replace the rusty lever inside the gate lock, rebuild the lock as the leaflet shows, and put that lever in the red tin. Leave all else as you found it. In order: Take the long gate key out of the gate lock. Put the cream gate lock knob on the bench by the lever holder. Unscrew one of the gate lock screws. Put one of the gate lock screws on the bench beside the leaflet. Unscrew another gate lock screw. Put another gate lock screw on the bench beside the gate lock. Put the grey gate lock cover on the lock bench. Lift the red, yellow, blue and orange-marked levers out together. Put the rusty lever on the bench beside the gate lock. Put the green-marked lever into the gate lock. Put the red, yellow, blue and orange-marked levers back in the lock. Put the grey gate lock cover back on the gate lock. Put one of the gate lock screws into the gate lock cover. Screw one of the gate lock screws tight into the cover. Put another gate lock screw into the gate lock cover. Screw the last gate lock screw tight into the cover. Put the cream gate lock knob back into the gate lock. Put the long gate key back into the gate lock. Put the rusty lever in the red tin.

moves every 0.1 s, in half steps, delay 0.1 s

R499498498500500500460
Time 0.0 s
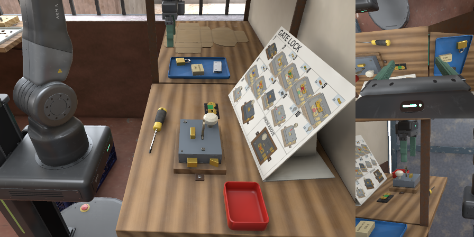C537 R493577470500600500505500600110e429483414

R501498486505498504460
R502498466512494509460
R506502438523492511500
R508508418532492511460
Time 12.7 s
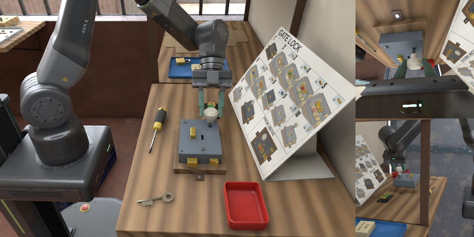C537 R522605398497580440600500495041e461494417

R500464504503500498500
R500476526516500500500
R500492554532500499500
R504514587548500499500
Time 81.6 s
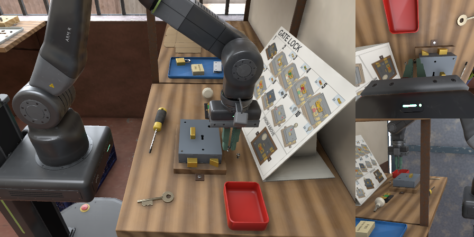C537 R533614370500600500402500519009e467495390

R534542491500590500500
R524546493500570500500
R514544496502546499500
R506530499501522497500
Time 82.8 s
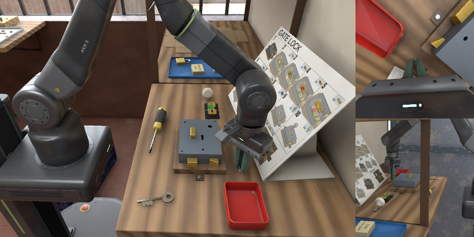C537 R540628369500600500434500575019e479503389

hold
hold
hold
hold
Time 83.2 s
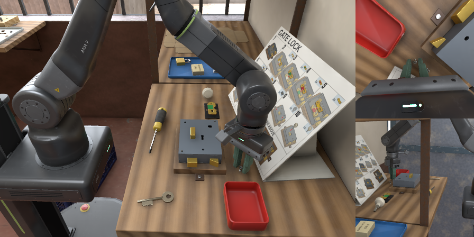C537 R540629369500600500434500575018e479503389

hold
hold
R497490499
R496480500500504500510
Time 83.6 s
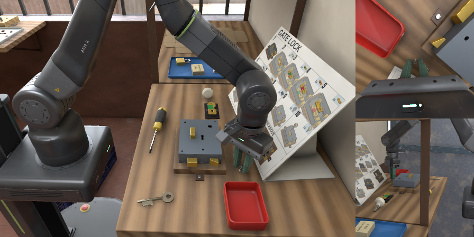C537 R540628369500600500434500575018e479503389

R488456507500522500500
R477438516500544500500
R467442523500564500500
R460458527500578500500
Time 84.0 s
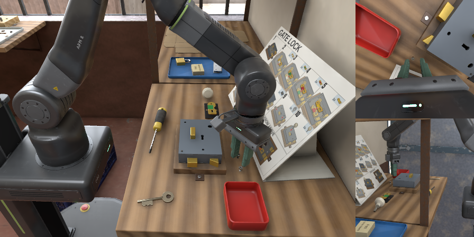C537 R537618371501600500454500589028e470496391

R460470527500584500500
R459478525501586502500
R458482528501586502500
R458484528500584500500
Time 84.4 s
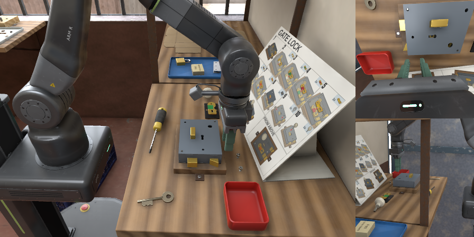C537 R529612377500600500516500599028e460491393

R457488526500584500500
R459492525500584500500
R460494527500586500500
R458496528500586500500
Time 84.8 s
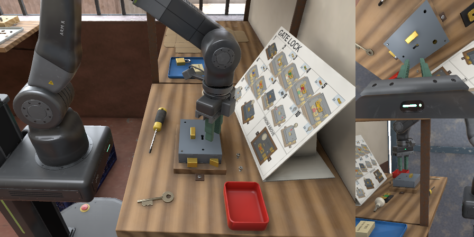C537 R520610383500600500572500569028e452488396

R457498526500584500500
R462502526502580499500
R469508522502568499500
R474516516500552500500
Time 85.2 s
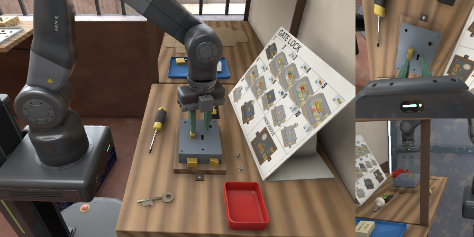C537 R511610388501600500599500514028e447486398

R486526508500530500500
R495532503501510502472
R497522499
R499508498
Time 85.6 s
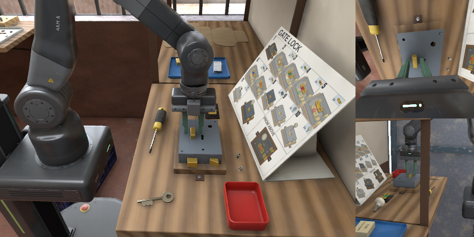C537 R509616390499600500600501495028e450487398

hold
hold
hold
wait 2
R500480500
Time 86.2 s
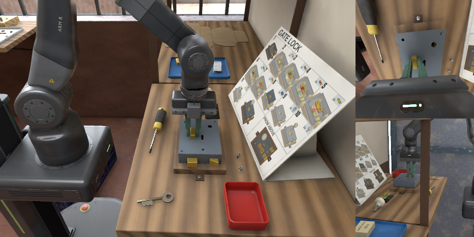C537 R509617390500600500600500495014e450487398

R498462504500496500500
R494456525499482498500
R487460552499464498500
R482472579502444499500
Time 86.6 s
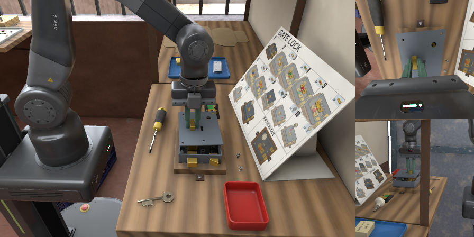C537 R508609396500600499600500510014e443484400

R478486595502432499500
R478496602500426500500
R477504605500424500500
R477512605502426499500
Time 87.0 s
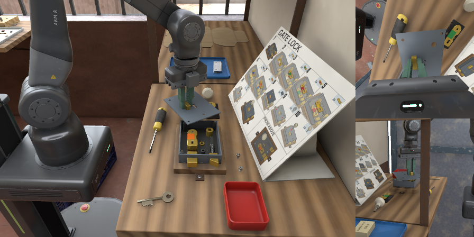C537 R503608418500600499579501561014e439484406

R478518602502428499500
R479524600501428502500
R481534599501430502500
R481548591502434499500
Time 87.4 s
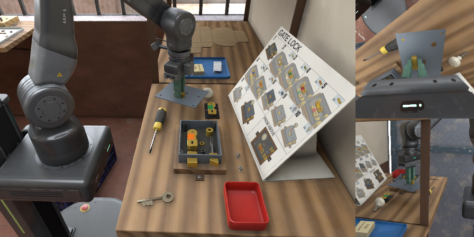C537 R499614440500600499536501593014e442487417

R482558579502442499500
R488560554502460499500
R494556529503478501500
R498538508
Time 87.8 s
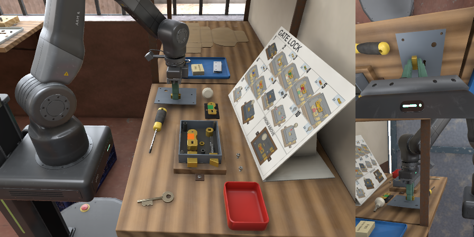C537 R496627453500600499505501600014e449493429

R500520500502498499514
R499506498
hold
hold
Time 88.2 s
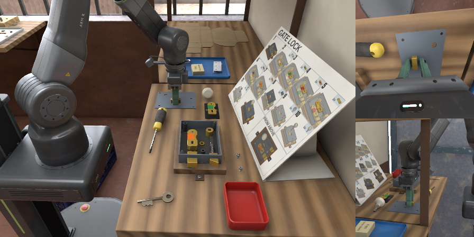C537 R496630453500600500504500600028e450494431

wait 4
R498498497
hold
hold
hold
R499482498
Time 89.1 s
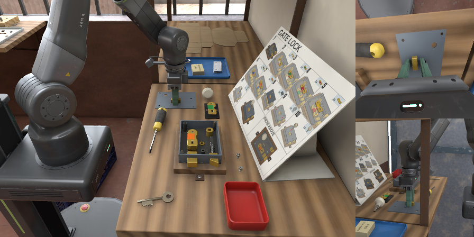C537 R496630453500600500504500600028e450494431

R500462493500504500507
R505448474500522500500
R509446450500544500500
R516454427500564500500
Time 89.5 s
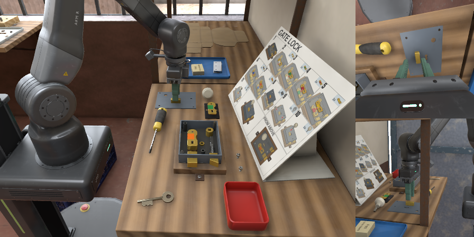C537 R497620448500600500521500598035e445489423

R520466410500578500500
R522478402500584500500
R521484400500586500500
R522486402500586500500
